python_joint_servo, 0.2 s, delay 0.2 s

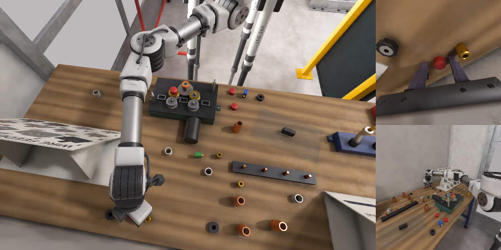R joints 46 92 -95 60 -99 73 -134, 941 -219 18, 30 -16 -94, 50 86 1, 47. Torso joints 590. Base. Camera 911 -53 609, -44 -7 -90, -16 99 0
arm.servo_j([0.799, 1.613, -1.653, 1.039, -1.732, 1.265, -2.334])
arm.gripper.move(0.047)
torso.move(0.590)
base.move(0.000, 0.000, 0.000)

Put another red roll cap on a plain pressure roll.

arm.servo_j([0.799, 1.615, -1.652, 1.039, -1.731, 1.266, -2.334])
arm.gripper.move(0.016)
